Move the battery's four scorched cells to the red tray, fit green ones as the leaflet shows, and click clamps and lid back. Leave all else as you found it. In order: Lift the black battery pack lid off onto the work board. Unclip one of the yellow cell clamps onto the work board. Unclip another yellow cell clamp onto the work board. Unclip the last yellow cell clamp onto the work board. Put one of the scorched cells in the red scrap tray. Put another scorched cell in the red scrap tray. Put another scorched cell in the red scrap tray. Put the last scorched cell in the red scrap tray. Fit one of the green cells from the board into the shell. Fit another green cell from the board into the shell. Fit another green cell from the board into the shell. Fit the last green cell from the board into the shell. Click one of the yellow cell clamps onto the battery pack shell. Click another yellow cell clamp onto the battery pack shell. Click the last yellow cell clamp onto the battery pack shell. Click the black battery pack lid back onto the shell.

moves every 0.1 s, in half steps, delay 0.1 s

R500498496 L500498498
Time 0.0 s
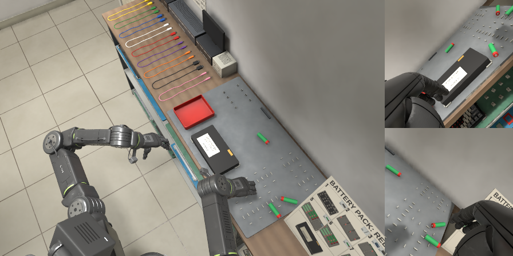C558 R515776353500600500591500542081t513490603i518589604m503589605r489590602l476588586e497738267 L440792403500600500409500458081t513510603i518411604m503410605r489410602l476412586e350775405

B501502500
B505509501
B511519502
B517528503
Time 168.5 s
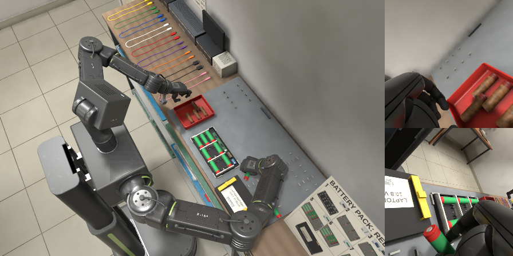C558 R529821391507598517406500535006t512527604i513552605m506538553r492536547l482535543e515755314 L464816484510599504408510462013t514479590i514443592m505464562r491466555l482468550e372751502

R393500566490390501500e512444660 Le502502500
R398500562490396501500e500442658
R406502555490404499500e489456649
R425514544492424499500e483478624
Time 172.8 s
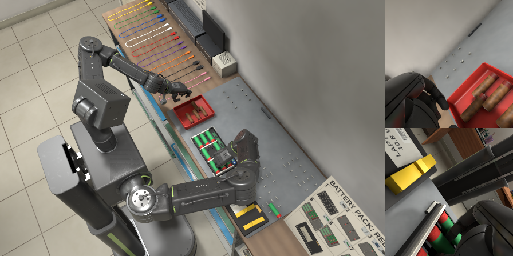C558 R504835408487596524413501452006t513526604i513552605m506537556r492535549l482534545e516755349 L463816484510599504408510462013t514479590i514443592m505464562r491466555l482468550e372751502

Rt502512496i502489496m500501498
hold
Rt501509498i501492498
Rt500503499i500497499m500499501
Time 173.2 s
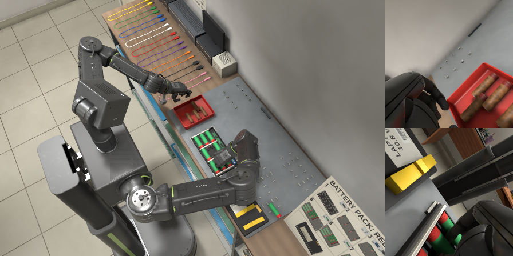C558 R504835408487596524413501452006t513526604i513551605m506538553r492536548l482535543e516755349 L463816484510599504408510462013t514479590i514443592m505464562r491466555l482468550e372751502

Rt500499500i500501500m500499501r500500501l500500501
Rt500498500i500501500
Rt500498500i500502500
hold
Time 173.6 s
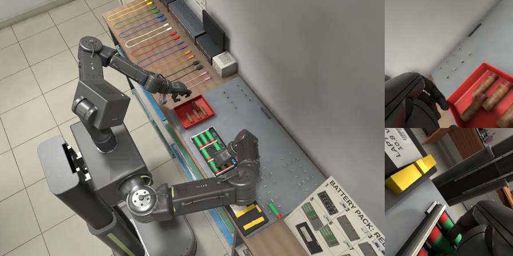C558 R504835408487596524413501452006t512526604i513552605m506537554r492536548l482535544e516755349 L463816484510599504408510462013t514479590i514443592m505464562r491466555l482468550e372751502

R500502498t500497500i500503500
hold
Rt500496501
Ri499504500
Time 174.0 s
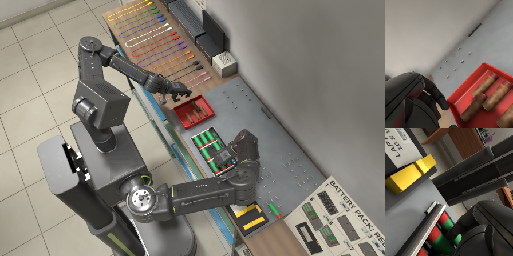C558 R504835408487596524413501452006t512526604i513552605m506537554r492536548l482535544e516755349 L463816484510599504408510462013t514479590i514443592m505464562r491466555l482468550e372751502

R500500498t500495501
R500484498
R502464496t501494501i500504501
R513444483i500504501
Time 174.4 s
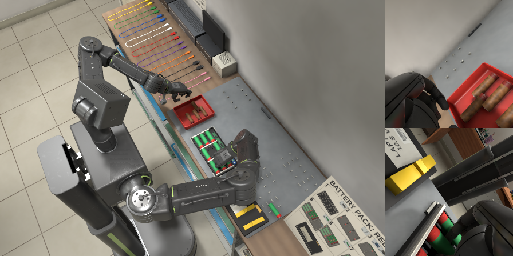C558 R504835408487596524413501452007t512525604i513553605m506537554r492536548l482535544e516755349 L463816484510599504408510462013t514479590i514443592m505464562r491466555l482468550e372751502

R529432466500506500500t501494501i500501501e509458455
R542440451502530496500t500499500i500499500m500500502r500499501l500500501e508456425
R552456440503558490500t499502500m500500505r500500503l500499503e506458399
R552476440505582484500t499503499m500499506r500498505e501466382
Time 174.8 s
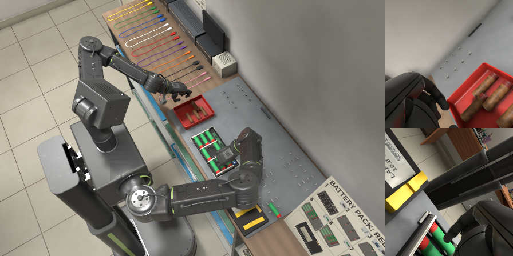C558 R508826405489596525411501455014t513520605i513556606m506537554r492536549l482535544e518749343 L463816484510599504408510462013t514479590i514443592m505464562r491466555l482468550e372750502

R548488442504594480500m499500504r500499504l501498504e492480368
R544494446500600478500t500502500m499501503r500500502
R542496449498604478500t500501500m500500502r500500502l501499502
R540498451494604480500m500500502l500500502e479490405
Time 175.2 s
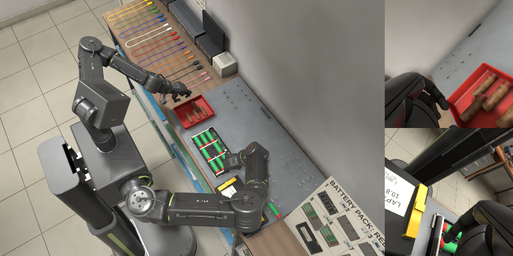C558 R516823395511596526401512499011t513523604i513556605m505537560r492534553l482533548e517745324 L464816483510599504408510462013t514479590i514443592m505464562r491466555l482468550e372751502

R542498451493604483500e475496412
R547498452491604487500m500500501r500500501e476502426
R549498452489606491500m500500501e479506441
R550498450490608497500e480502447
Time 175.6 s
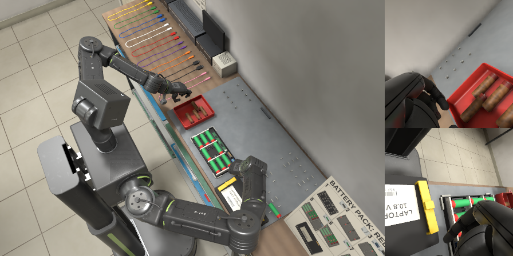C558 R524823387532594510417523551010t513523604i513556605m505536561r492534555l482533550e513743310 L463817483510599504408510462013t514479590i514443592m505464562r491466555l482468550e372751502

R554498448490608501500e483508457
R556500448492608505500
R558500445495608508500
R560500443497610510500
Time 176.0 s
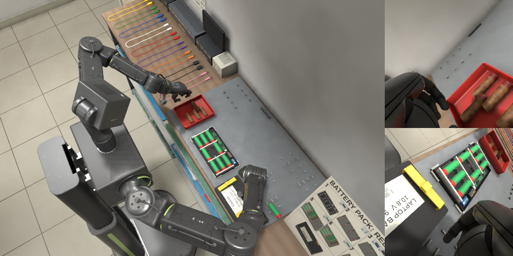C558 R532823378531594485458527587010t513523604i513556605m505536562r492534555l482533550e510744302 L464816483510599504408510462013t514479590i514443592m505464562r491466555l482468550e372751502

R564498441501610512500
R564498439507610514500
R565496437511610513500e484502471
R565498435515608511500
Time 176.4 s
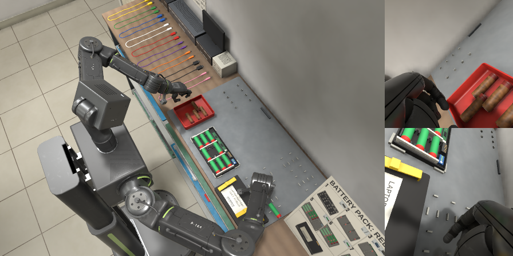C558 R541823369511595472511527596010t513523604i513556605m505536562r492534555l482533550e508745297 L464816483510599504408510462013t514479590i514443592m505464562r491466555l482468550e372751502

R563498435517608509500
R559500437517602507500
R554504442516592505500
R543514453512574503500
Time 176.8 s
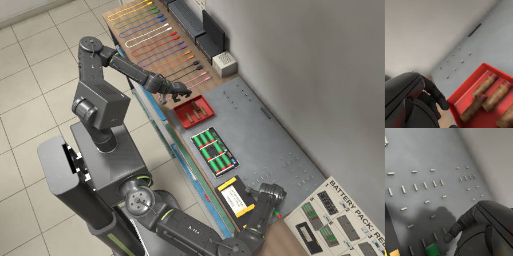C558 R550823359491597480561522576010t513523604i513556605m505536562r492534555l482533550e505746292 L464816483510599504408510462013t514479590i514443592m505464562r491466555l482468550e372751502

R529524466510554501500
R515530481506532500500
R507528491
R500524496
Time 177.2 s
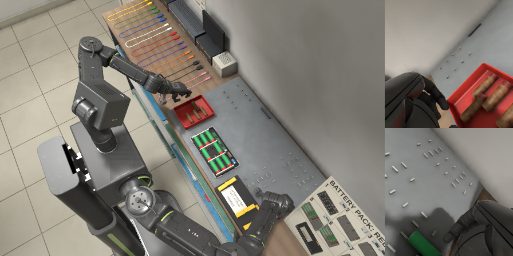C558 R556826354484598490583519552010t513523604i513556605m505536562r492534555l482533550e503748290 L464816483510599504408510462013t514479590i514443592m505464562r491466555l482468550e372751502

R498518498
hold
R498506498
hold
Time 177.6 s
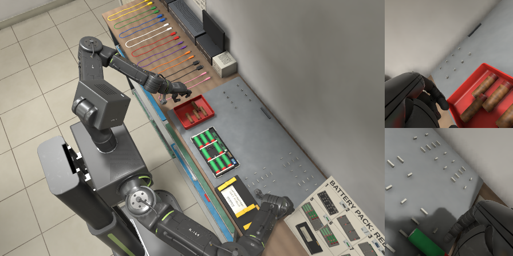C558 R556830353484598491584518550010t513523604i513556605m505536562r492534555l482533550e504749290 L464816483510599504408510462013t514479590i514443592m505464562r491466555l482468550e372751502

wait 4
R498498500
R498498502
hold
hold
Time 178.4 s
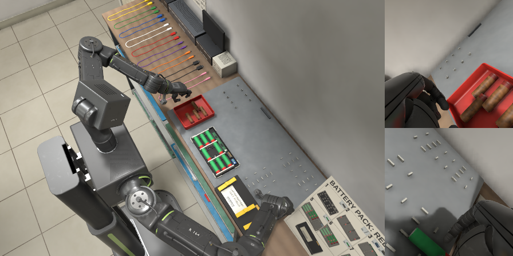C558 R556830353484598491584518550010t513523604i513556605m505536562r492534555l482533550e504749291 L464816483510599504408510462013t514479590i514443592m505464562r491466555l482468550e372751502

hold
R496508498t500497500i500502500
R496520498
R496528498500502498500
R496530498
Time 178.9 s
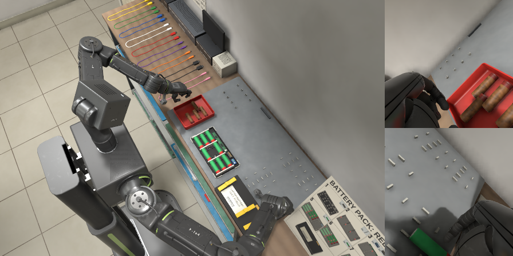C558 R556831353484598491584518550012t513522604i513557605m505536562r492534555l482533550e504750291 L464816483510599504408510462013t514479590i514443592m505464562r491466555l482468550e372751502

R496522500
hold
hold
hold
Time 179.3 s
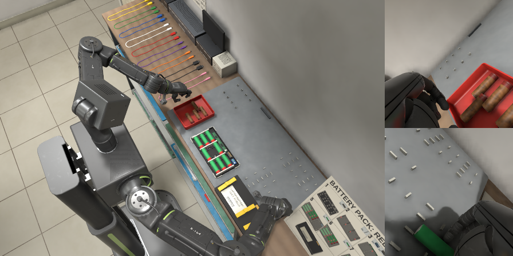C558 R556835353485598491585518550014t512521604i513557605m505536562r492534555l482533550e505751292 L464816483510599504408510462013t514479590i514443592m505464562r491466555l482468550e372751502

hold
Rt500504500i500497500
R498500498t500506500i500495500
Ri500495500
Rt500505500i500494500
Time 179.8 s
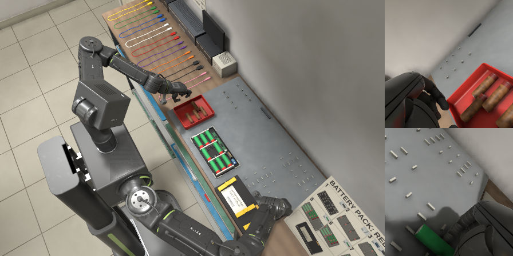C558 R556835353485598491585517550009t513524604i513555606m505536562r492534555l482533550e505751292 L464816483510599504408510462013t514479590i514443592m505464562r491466555l482468550e372751502

Rt500502500i500499500
Rt501504499i501494498l500500499
Rt501508497i502490496m500500498r500500498l500500498
Rt501512496i502487495m500500497
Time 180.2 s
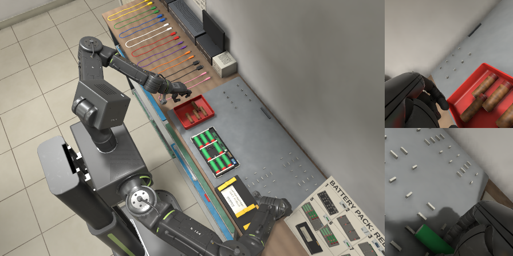C558 R556835353485598491585517550007t513526605i513553606m505536562r492534555l482533550e505751292 L464816483510599504408510462013t514479590i514443592m505464562r491466555l482468550e372751502

Ri502489496r500500498l501500498
R500500500m500500497r500500498l501501498
R500502500m500500497r500500498
Rr500500498l500500498
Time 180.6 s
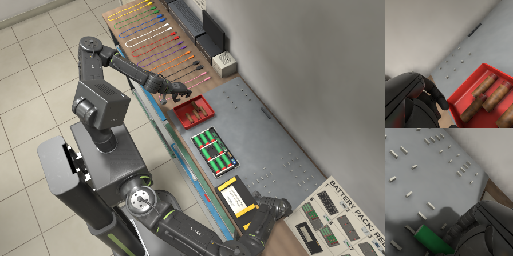C558 R556835353485598491585517550006t513526604i514552605m505537559r492534553l483533547e505751292 L464816483510599504408510462013t514479590i514443592m505464562r491466555l482468550e372751502

R498500500
R498496500i501490497m500500497r500500498l500500498
R498490500
R498474500
R498458498i501489497m500501498r499500498l500500498
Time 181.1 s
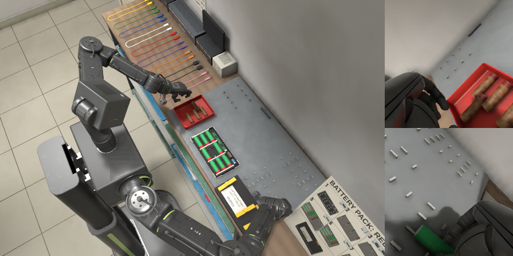C558 R556835353485598491585518550006t513526604i513552605m506537555r492534550l482534545e505751292 L464816483510599504408510462013t514479590i514443592m505464562r491466555l482468550e372751502

R498450498
R498450498
R498462500r500501499l500501499
hold
